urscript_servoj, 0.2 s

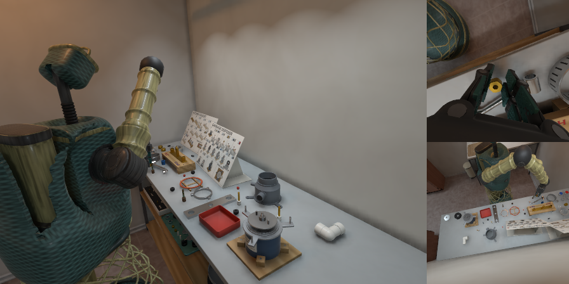R joints 134 -14 42 104 -35 -38 -41, 583 215 53, 1 0 -100, 94 34 1, 27. Torso joints 529. Base. Camera -473 -921 667, 82 48 -32, 49 -87 -7
servoj([2.3442, -0.2446, 0.7290, 1.8159, -0.6189, -0.6562, -0.7199])
rq_move(194)
set_torso([0.529])
set_base([0.000, 0.000, 0.0000])

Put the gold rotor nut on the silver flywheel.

servoj([2.3521, -0.2368, 0.7368, 1.8159, -0.6133, -0.6711, -0.7254])
rq_move(228)
set_base([0.000, 0.000, -0.0003])
